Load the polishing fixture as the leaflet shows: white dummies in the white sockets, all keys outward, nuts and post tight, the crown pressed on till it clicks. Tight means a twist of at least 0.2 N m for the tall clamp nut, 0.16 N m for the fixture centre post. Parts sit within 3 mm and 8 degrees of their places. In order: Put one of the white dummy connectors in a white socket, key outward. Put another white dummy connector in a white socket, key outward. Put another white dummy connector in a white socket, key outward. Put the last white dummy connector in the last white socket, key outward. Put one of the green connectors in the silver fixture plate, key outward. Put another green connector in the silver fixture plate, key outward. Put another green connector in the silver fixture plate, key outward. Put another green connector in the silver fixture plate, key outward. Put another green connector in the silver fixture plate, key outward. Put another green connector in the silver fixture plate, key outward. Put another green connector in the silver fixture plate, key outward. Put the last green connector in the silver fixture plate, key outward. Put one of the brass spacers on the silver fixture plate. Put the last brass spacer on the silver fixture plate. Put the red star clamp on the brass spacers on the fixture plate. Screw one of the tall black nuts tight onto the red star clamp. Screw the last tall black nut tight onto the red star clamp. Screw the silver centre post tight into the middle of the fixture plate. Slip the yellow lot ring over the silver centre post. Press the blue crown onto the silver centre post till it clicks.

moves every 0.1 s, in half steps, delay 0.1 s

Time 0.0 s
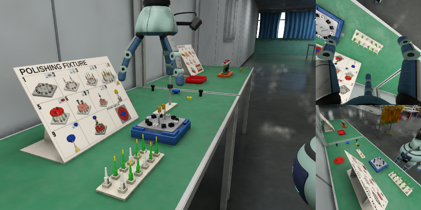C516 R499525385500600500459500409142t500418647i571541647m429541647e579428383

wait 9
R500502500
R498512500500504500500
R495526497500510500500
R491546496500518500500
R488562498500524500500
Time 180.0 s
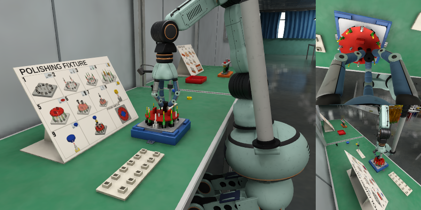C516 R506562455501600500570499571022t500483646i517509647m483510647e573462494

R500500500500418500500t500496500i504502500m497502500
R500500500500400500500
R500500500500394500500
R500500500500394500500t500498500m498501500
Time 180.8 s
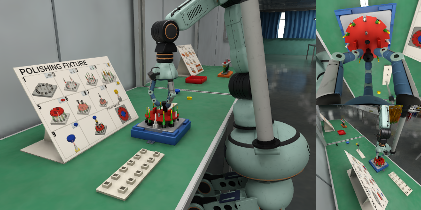C516 R506562455500600501435499576032t500477647i521511647m479512647e573462494

R500498500498394500500t500499500
R500498500500396500500
R500500500500396498500
R500502500500394498500
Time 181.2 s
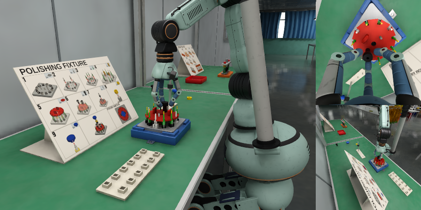C516 R506562455500600501400500506032t500476647i521511647m479512647e574462495

R500500500500396500500
R500500500500394500500
R500500500500394500500
R500500500500396498500
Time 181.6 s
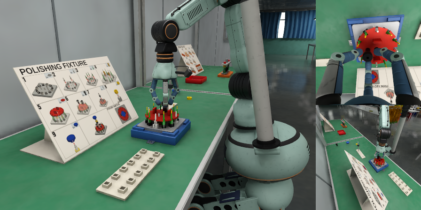C516 R506562455500600500426500432032t500476647i521511647m479512647e574462495

R500500500500396498500
R500500500500394500500
R500500500500394500500
R500500500500396500500
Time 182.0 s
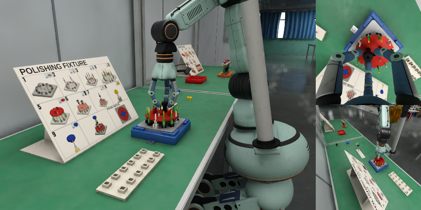C516 R506562455500600500496500400032t500476647i521511647m479512647e574462494

R500500500500394500500
R500500502500394500500
R500500502500396498500
R500500500500394498500
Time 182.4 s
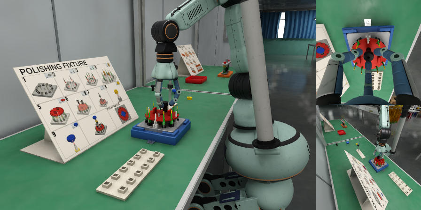C516 R506562456500600500569500427032t500476647i521511647m479512647e574462494

R500500498500394500500t500505500i495498500m505497500
R502500500500398500500
R500500500500404500500t500505500i495497500m505497500
R500500500500440500500t500505500i495497500m506497500
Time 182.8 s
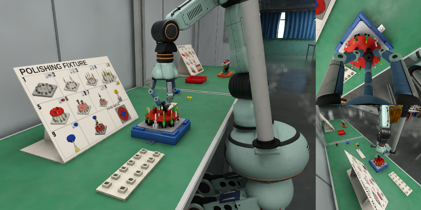C516 R506562455500600501600500497024t500480647i517511647m483510647e574462495

R500500500500480500500t500505500i499499499m506497499
Rt500502499i496497498m503499498
Rt500505497i492494496m507497496
Rt500506497i489492495m509495495
Rt500506497i490493495
R498502500
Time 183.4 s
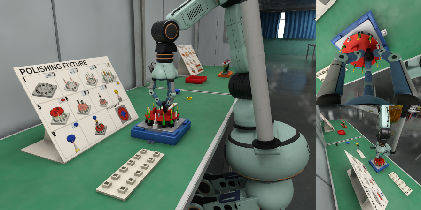C516 R506562455500600501600500505021t500482646i516511647m484508647e574462495

hold
Rt500506497m510496495
Rt500507497i489492495m511495495
Rt500508497i488491494m512495494
Rm512494494
R498500500500522500500
R498500500500564500500i488491493
R498500500500596500500
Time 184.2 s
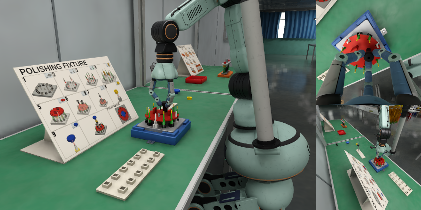C516 R506562455501600501599500483020t500483646i517510647m485509647e573462494

R498500500500606502500
R500500500500606502500
R500500500500606500500
R500500500500606500500i486494494m510493495
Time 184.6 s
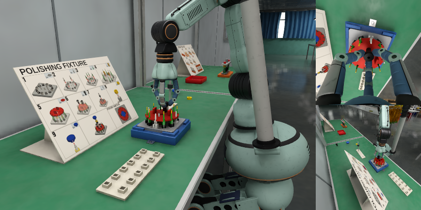C516 R506562455500600500557500418020t500482647i517509647m486509646e573462494

R500500500500606500500
R500500500500604500500
R500502500500604500500
R500502500500606500500
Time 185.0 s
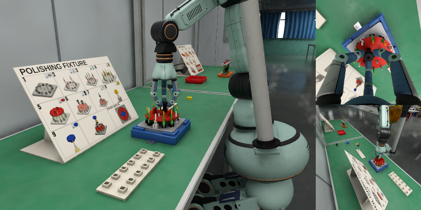C516 R506562456500600500481500402020t500482647i517510647m486508647e573462494

R500500498500606500500
R500500498500604502500
R500502498500604502500
R500500498500604500500
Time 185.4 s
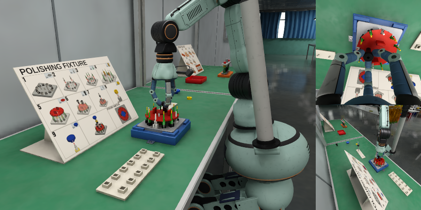C516 R506562455500600500416500445020t500481647i516509647m485508647e574462495

R500500498500606500500
R500500498500606500500
R498500498500606500500
R498500498500606502500t500510495i489493494m511494494
